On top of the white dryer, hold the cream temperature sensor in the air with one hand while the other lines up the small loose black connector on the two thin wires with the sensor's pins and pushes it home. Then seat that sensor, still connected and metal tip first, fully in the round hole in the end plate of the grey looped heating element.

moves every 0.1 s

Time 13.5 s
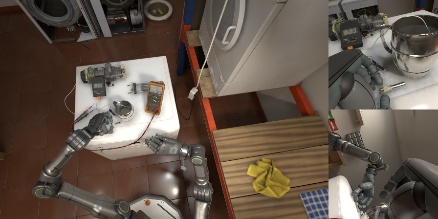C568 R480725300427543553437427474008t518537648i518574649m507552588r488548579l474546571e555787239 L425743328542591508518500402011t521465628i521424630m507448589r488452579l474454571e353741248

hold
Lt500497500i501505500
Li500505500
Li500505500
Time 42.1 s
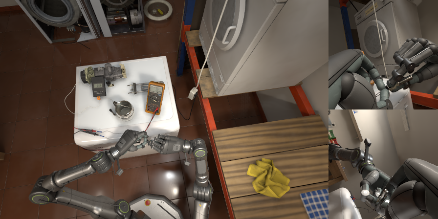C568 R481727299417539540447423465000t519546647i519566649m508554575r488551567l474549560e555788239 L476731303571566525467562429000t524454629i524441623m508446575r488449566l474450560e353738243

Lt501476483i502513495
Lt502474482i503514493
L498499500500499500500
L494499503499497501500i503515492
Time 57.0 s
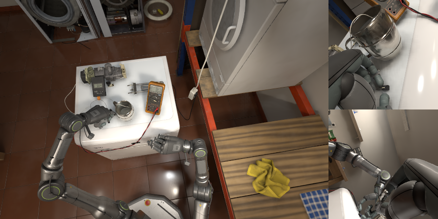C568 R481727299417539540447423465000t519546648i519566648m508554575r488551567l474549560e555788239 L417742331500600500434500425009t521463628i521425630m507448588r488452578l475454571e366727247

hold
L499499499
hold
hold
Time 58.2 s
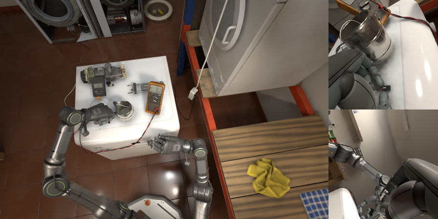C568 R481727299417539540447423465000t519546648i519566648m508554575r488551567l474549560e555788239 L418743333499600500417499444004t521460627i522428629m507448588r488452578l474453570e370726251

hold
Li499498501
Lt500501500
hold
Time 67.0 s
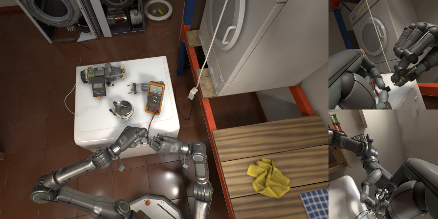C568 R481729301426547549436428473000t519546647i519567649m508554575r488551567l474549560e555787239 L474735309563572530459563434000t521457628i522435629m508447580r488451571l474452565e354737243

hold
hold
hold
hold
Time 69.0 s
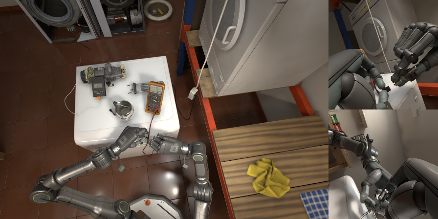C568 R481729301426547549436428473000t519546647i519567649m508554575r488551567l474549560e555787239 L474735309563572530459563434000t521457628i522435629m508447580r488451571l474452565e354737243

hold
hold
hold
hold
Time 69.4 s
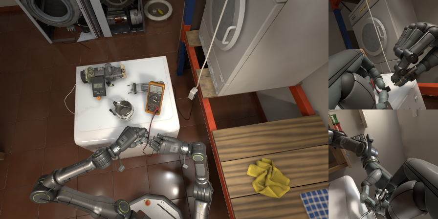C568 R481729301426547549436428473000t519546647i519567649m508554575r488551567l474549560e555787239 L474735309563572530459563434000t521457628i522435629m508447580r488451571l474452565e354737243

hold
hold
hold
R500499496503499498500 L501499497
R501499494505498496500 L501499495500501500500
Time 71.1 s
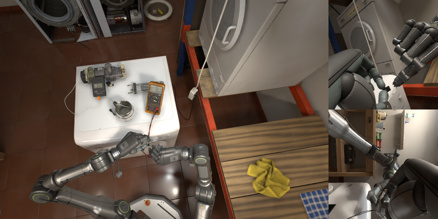C568 R483730291430546555429468437000t519546647i519567649m508554575r488551567l474549560e556778238 L477735299566572521451562439000t521456628i522434630m508448581r488451571l474452565e352739244

R501501491508496493500 L502499491500503501500
R501500492507496494500 L502499492
R501499494 L501499494
L500499497500501500500
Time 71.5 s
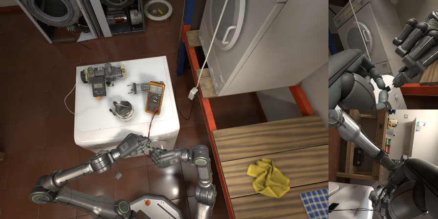C568 R483731288431546556430479431000t519546647i519567649m508554575r488551567l474549560e556775237 L477735296565573520449562440000t521456628i522434630m508448581r488451571l474452565e352739243

hold
hold
hold
hold
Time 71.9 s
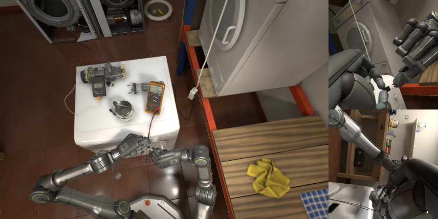C568 R483731288431547556430480431000t519546647i519567649m508554575r488551567l474549560e556775237 L477735296566573519449562440000t521456628i522434630m508448581r488451571l474452565e352739243

hold
hold
hold
hold
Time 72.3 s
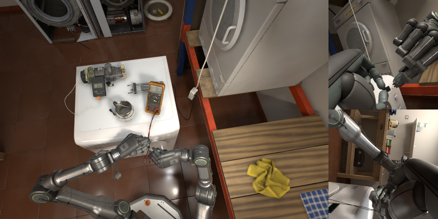C568 R483731288431547556430480431000t519546647i519567649m508554575r488551567l474549560e556775237 L477735296566573519449562440000t521456628i522434630m508448581r488451571l474452565e352739243

hold
hold
hold
hold
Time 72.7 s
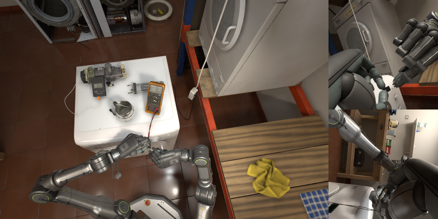C568 R483731288431547556430479431000t519546647i519567649m508554575r488551567l474549560e556775237 L477735296566573519449562440000t521456628i522434630m508448581r488451571l474452565e352739243

hold
hold
hold
hold
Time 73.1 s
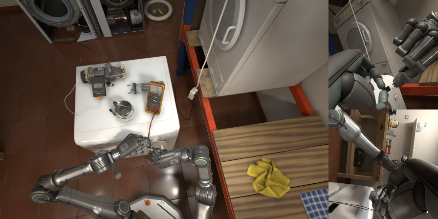C568 R483731288431547556430479431000t519546647i519567649m508554575r488551567l474549560e556775237 L477735296566573519449562440000t521456628i522434630m508448581r488451571l474452565e352739243

hold
hold
hold
hold
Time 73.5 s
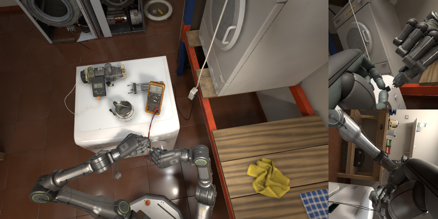C568 R483731288431547556430479431000t519546647i519567649m508554575r488551567l474549560e556775237 L477735296566573519449562440000t521456628i522434630m508448581r488451571l474452565e352739243

hold
hold
hold
hold
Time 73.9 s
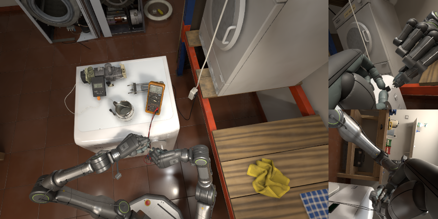C568 R483731288431547556430479431000t519546647i519567649m508554575r488551567l474549560e556775237 L477735296566573519449562440000t521456628i522434630m508448581r488451571l474452565e352739243

L501499497502500499500
L501499497502500498500
L501498496502500498500
L501498497
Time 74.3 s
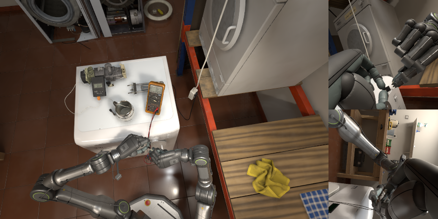C568 R483731288431547556430479431000t519546647i519567649m508554575r488551567l474549560e556775237 L477735296567571520450564441000t521456628i522434630m508448581r488451571l474452565e351741245

R500499498501500500500 L502497496
L503498496
L503498496
Rt505536482i508463479 L503498496
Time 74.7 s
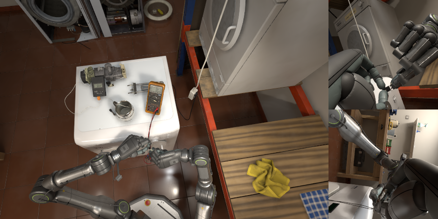C568 R483731288431546556430480431000t519546647i519567649m508554575r488551567l474549560e556775237 L478735295567571521450564442000t521456628i522434630m508448581r488451571l474452565e352740243

L502498496
L502498496
L502498497
hold
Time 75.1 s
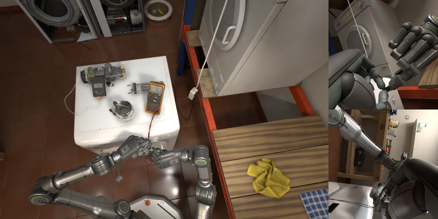C568 R483731288431546556430480431000t519546647i519566648m508554575r488551567l474549560e556775237 L479734294567571521450564442000t521456628i522434630m508448581r488451571l474452565e352738241

hold
hold
hold
hold
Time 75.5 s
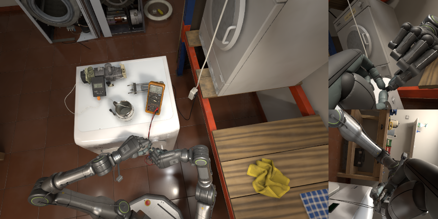C568 R483731288431546556430480431000t519546647i519566648m508554575r488551567l474549560e556775237 L479734294567571521450564442000t521456628i522434630m508448581r488451571l474452565e353737241

hold
hold
hold
hold
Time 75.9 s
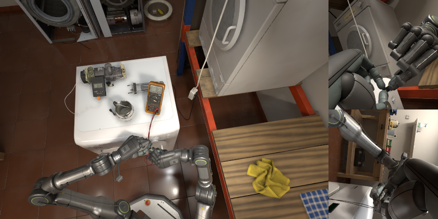C568 R483731288431546556430480431000t519546647i519566648m508554575r488551567l474549560e556775237 L479734294567571521450564442000t521456628i522434630m508448581r488451571l474452565e353737241

hold
Li501503498l501500501
Lt500495497i501505497m500500499r499500499l501500500
Lt500493497i501506497m500500497r499499498l500499498
Li501506497r500499497l500499497
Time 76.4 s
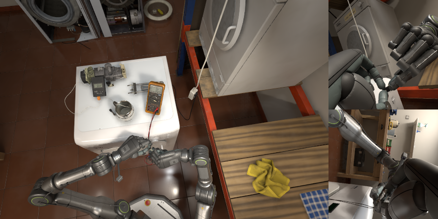C568 R483731288431546556430480431000t519546647i519566648m508554575r488551567l474549560e556775237 L479734294567571521450564442000t521456628i522435629m508447580r488451571l474452564e353737241

Lm500500497r500499497
Lt501492496i501506497m500499497r500499497l500499498
Lm500499497l500499498
hold
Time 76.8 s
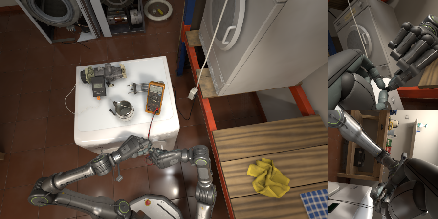C568 R483731288431546556430480431000t519546647i519566648m508554575r488551567l474549560e556775237 L479734294567571521450564442000t521456628i522435629m508447576r488450568l474451562e353737241

hold
L501498497
L502498496
L503498496
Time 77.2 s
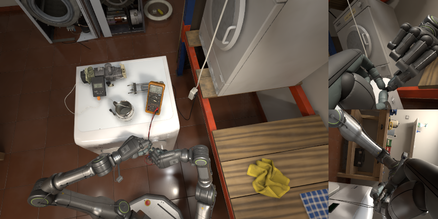C568 R483731288431546556430480431000t519546647i519566648m508554575r488551567l474549560e556775237 L479734294567571521450564442000t521456628i522435629m508447575r488449567l474450561e353737240

L503498496
L503498496i501507497
L503498496t501490495i501508496
L503498496t502488494i502510495
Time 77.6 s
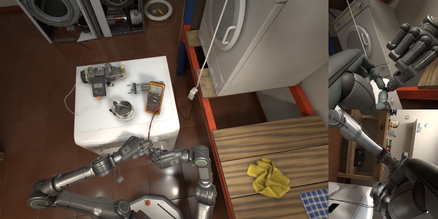C568 R484730288431546556430480431000t519546647i519566648m508554575r488551567l474549560e557775237 L480734293567571521450564442000t520456629i522435629m508447575r488449567l474450561e354735238

Lt502487493i502511494
Lt503485492i503512493
Lt503484491i503514492
hold
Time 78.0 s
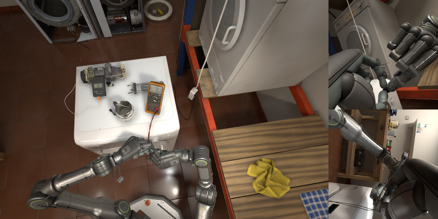C568 R484730288431546556430480431000t519547647i519567649m508554575r488551567l474549560e557775237 L480734293567571521450564442000t519456629i525436629m508447575r488449567l474450561e354734237

Lt503484490
hold
hold
hold
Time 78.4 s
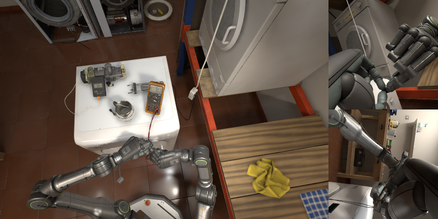C568 R484731288431546556430480431000t519546647i519567649m508554575r488551567l474549560e557775237 L480734293567571521450564442000t518456629i522435630m508447575r488449567l474450561e354734237

hold
hold
hold
hold
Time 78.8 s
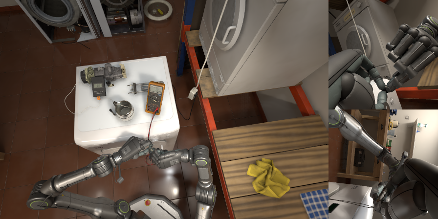C568 R484731288431546556430480431000t519547647i519567649m508554575r488551567l474549560e557775237 L480734293567571521450564442000t518456629i522435630m508447575r488449567l474450561e354734237

Lt506483490i503513492
Lt506480488i503515490
L500499499498501503500t507476484i504519487
L501498499495502505500
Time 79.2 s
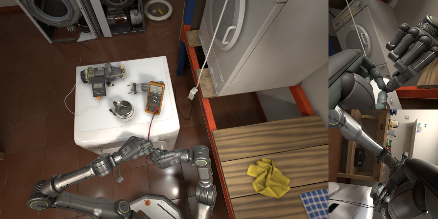C568 R484731288431546556430480431000t519547647i519567649m508554575r488551567l474549560e557775237 L480734293566573519449562441000t518456629i523435630m508447575r488449567l474450561e354734237

L501498499493502507500i504520486
L502497498494502506500t507475483
L502497497496502504500
L503497497
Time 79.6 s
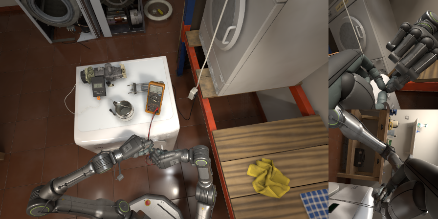C568 R484730288431546556430480431000t519547647i519567649m508554575r488551567l474549560e557775237 L480734292562578512443555439000t518456629i522435630m508447575r488449567l474450561e359728232

L503497496
L504497495
hold
hold
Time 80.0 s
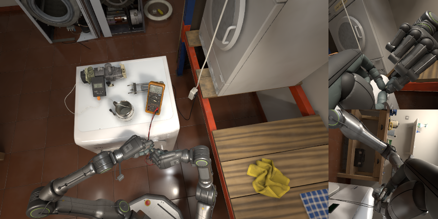C568 R484730288431546556430480431000t519547647i519567649m508554575r488551567l474549560e557775237 L481734292561578512443554439000t518456629i522435630m508447575r488449567l474450561e360726230

hold
hold
Rt503535483
hold
Lt508475483i504519487
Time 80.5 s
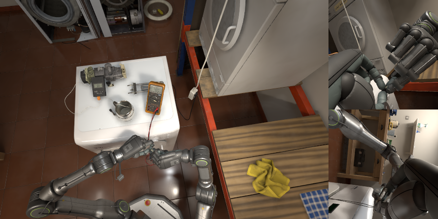C568 R484730288431546556430480431000t519547647i519567649m508554575r488551567l474549560e557775237 L481734292561578512443554439000t518456629i522435630m508447575r488449567l474450561e360726230

hold
L501499498
L500499499
L499500499
L499500499
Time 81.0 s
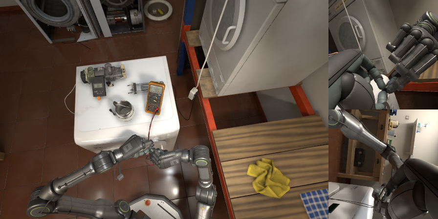C568 R484730288431546556430480431000t519546647i519567649m508554575r488551567l474549560e557775237 L481734292562578512443555439000t518456629i523435630m508447575r488449567l474450561e360727231

hold
hold
Lt509475482
L500499498501499499500t509479486i503516490m500500499r500499499
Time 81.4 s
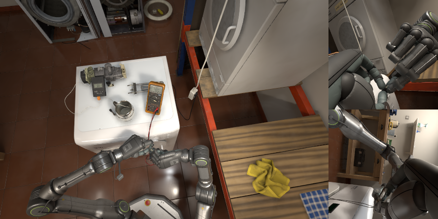C568 R484731288431546556430480431000t519546647i519567649m508554575r488551567l474549560e557775237 L480734292562578512443555439000t518456629i523435630m508447575r488449567l474450561e359727232

L500499498502499499500t508483489i502512493
L500499498502499498500t507486492i501508496
L499500499502500498500t506488493i501506497
L499500500t505490494i501505498
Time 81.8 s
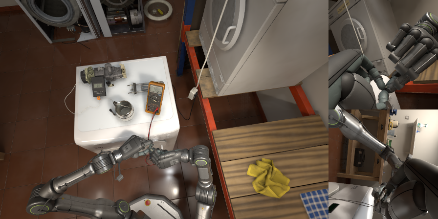C568 R484731288431546556430480431000t519546647i519566649m508554575r488551567l474549560e557775237 L480734293563576514445557439000t522457629i522435629m508447574r488449566l474450560e358729233

L498500501t503491495i501504498
Lt501494496i500502499
Lt500496497i500501499m500500502r500501502l501500501
Li500501500m500501504r500501503l501501503
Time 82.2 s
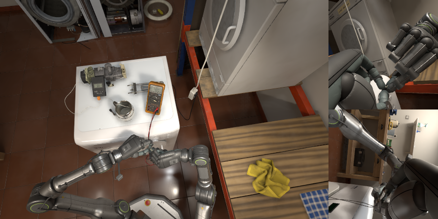C568 R483731288431546556430480431000t519546647i519566649m508554575r488551567l474549560e556775237 L480734293564576514445558440000t522457629i522435629m508447575r488449567l474450561e357731235

Lm500501505r500501504
Lr500501503l501501503
Lm500500503
Li500501500r500501501
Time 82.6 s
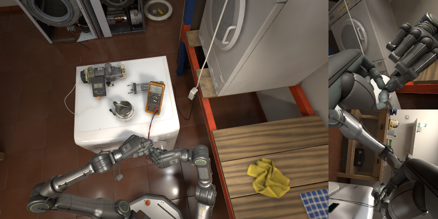C568 R483731288431546556430480431000t519546647i519566649m508554575r488551567l474549560e556775237 L480734293564576514445558440000t522457629i522435629m508448580r488450571l475452564e357731235

hold
hold
Lm500500499
Lt500495497i500502499r499499499l500500499
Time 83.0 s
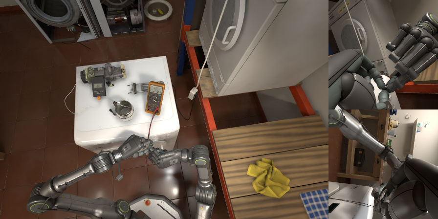C568 R483731288431546556430480431000t519546647i519566649m508554575r488551567l474549560e556775237 L480734293564576514445558440000t522457629i522435629m508448580r488451571l475452564e357731235

Lm500500498r499499498
Lm500500498l500500498
Lr500499498
Lt500496498
Lt500499499i500501500m500500501r500500501l500500501
Lt500501500i500499500
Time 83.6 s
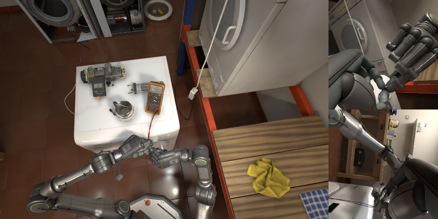C568 R483731288431546556430480431000t519546647i519566649m508554575r488551567l474549560e556775237 L480734293563576514445557439000t522457629i522435629m508448578r488450569l474452562e357731235

hold
Lt500501500i500498500
Lt500502500
Lt500504500i499496500
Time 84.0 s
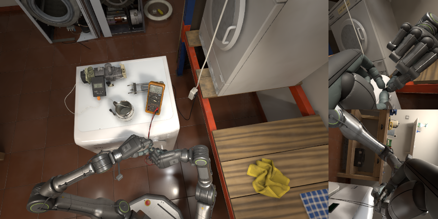C568 R483731288431546556430480431000t519546647i519566649m508554575r488551567l474549560e556775237 L480734293563576514445557439000t522458629i522434629m508448579r488450570l474452564e357731235

Lt500507500i499493500m500500503r500500502l500500502
Lt499505499i499492500r500502505l501502503
Lr500502505l501502504
Lm499501506r500501505l501501504
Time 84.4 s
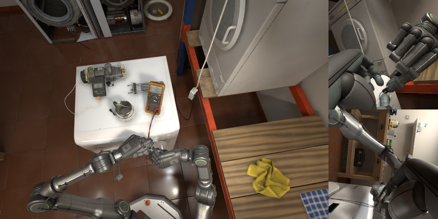C568 R483731288431546556430480431000t519546647i519566649m508554575r488551567l474549560e556775237 L480734293564576514445557439010t521464628i521425629m508448582r488452574l474453567e357731235

Lm499501506l501501503
Lr500500503l501500502
Lm500499502l500500502
L500499499
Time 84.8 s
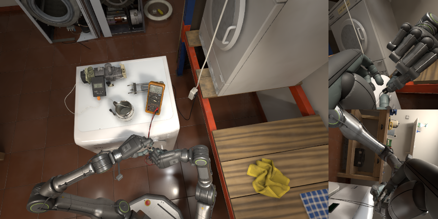C568 R483731288431546556430480431000t519546647i519566649m508554575r488551567l474549560e556775237 L480734293564576514445557439010t521464628i521424629m507449587r488452578l475454570e357731235

L499499500l500500501
R500498499 L498499501m500500501
R500497499499501501500 L498498501501499499500
R499495500498502502500 L498496501502498499500
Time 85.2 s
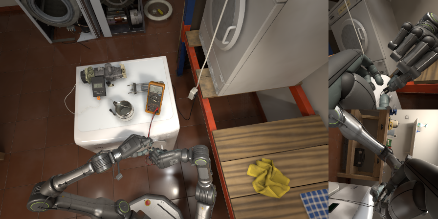C568 R483731288431546556430480431000t519546647i519566649m508554575r488551567l474549560e556775237 L479734294564576514445558440010t521464628i521424629m507448588r488452579l474454571e356732236

R498492500496503505500 L497493501503498498500
R497489500494504507500 L497489501503498498500
R496486501492506509500 L496487502503498498500
R496485501491506510500 L496485502503498498500
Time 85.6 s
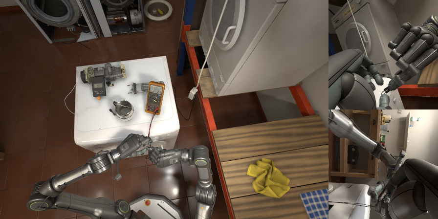C568 R482727289431545556429470437000t519546647i519566648m508554575r488551567l474549560e557776237 L478731295565574519448561440010t521464628i521424629m507448588r488452579l474454571e355733236

R496483501491507510500 L496484502503498498500
R495483502491507511500 L495483502504498497500
R495483502491507511500 L495483501504498497500
R495483502491507511500 L495483501504498497500
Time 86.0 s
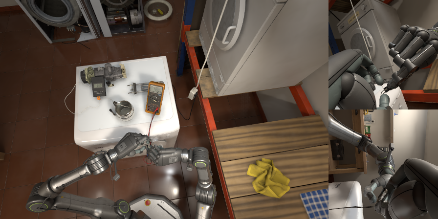C568 R480721290430543557429454447000t519546647i519566648m508554575r488551567l474549560e557777237 L476726296567571523452565442010t521464628i521424629m507448588r488452579l474454571e354733235

R495483501491507511500 L496483501503498497500
R496484501491507511500 L496484501503498497500
R496485501492507510500 L497485500504498497500
R496487501493506509500 L497487500504498497500
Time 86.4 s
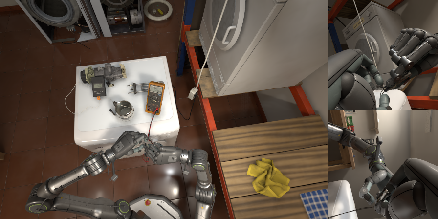C568 R479716291430541558431440459000t519546647i519566648m508554575r488551567l474549560e556778238 L475720297569567528455569443010t521464628i521424629m507448588r488452579l474454571e354733234

R497490500495504507500 L498489499504498497500
R498493499497503505500 L499492498
R499496499 L501495497502499498500
hold
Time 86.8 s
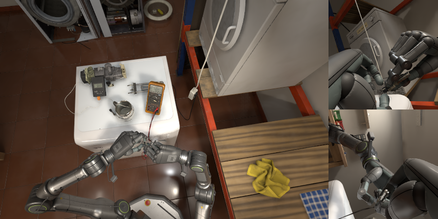C568 R478713292429540559434433466000t519546647i519566648m508554575r488551567l474549560e556779238 L474717297570564531458572445010t521464628i521424629m507448588r488452579l474454571e354733233

hold
R500499499500500500500
hold
hold
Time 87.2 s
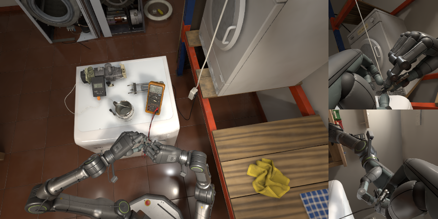C568 R478713292430539559434433466000t519546647i519566648m508554575r488551567l474549560e556779238 L475717297570564532459573445010t521464628i521424629m507448588r488452579l474454571e354733233

hold
hold
hold
hold
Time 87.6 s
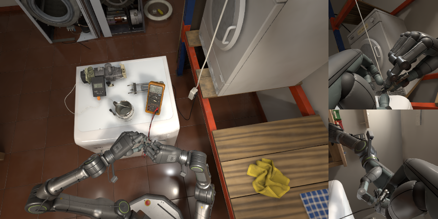C568 R478713292430540559434433466000t519546647i519566648m508554575r488551567l474549560e556779238 L475717297570564532459573445010t521464628i521424629m507448588r488452579l474454571e354733233

hold
hold
hold
hold
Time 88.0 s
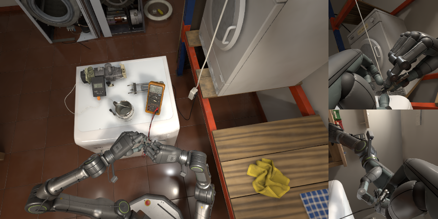C568 R478713292430540559434433466000t519546647i519566648m508554575r488551567l474549560e556779238 L475717297570564532459573445010t521464628i521424629m507448588r488452579l474454571e354733233

hold
hold
hold
hold
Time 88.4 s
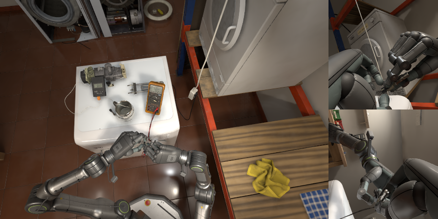C568 R478713292430540559434433466000t519546647i519566648m508554575r488551567l474549560e556779238 L475717297570564532459573445010t521464628i521424629m507448588r488452579l474454571e354733233

hold
hold
L501500499
L501501500t500497500i500503500
